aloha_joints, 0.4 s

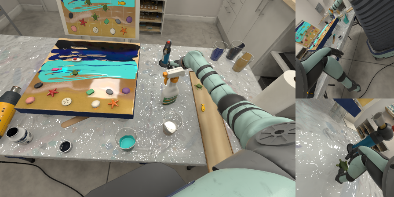R joints 32 38 -3 58 66 -61 -4, 585 -436 2, 0 0 -100, 99 15 0, 21, tips 14 16 90, 14 63 91, 5 36 63. L joints -21 68 22 90 140 -99 -53, 271 518 101, -7 -3 -100, -41 91 0, 81, tips 13 16 100, 18 -95 101, 3 -95 102. Torso joints 255. Base. Head -25 50. Camera 119 -32 610, 49 -27 -83, -42 -91 5
[-0.372, 1.183, 0.377, 1.579, 2.435, -1.724, -0.918, 1.00, 0.013, 0.016, 0.100, 0.018, -0.095, 0.101, 0.003, -0.095, 0.102, 0.567, 0.671, -0.054, 1.014, 1.160, -1.063, -0.078, 0.27, 0.014, 0.016, 0.090, 0.014, 0.063, 0.091, 0.005, 0.036, 0.063, 0.255, 0.000, 0.000, 0.000, -0.435, 0.874]

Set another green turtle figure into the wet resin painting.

[-0.372, 1.183, 0.376, 1.579, 2.435, -1.724, -0.918, 1.00, 0.013, 0.017, 0.100, 0.018, -0.095, 0.101, 0.003, -0.095, 0.102, 0.568, 0.664, -0.056, 0.997, 1.156, -1.046, -0.094, 0.27, 0.013, 0.016, 0.090, 0.014, 0.064, 0.091, 0.005, 0.036, 0.063, 0.255, 0.000, 0.000, 0.000, -0.432, 0.873]
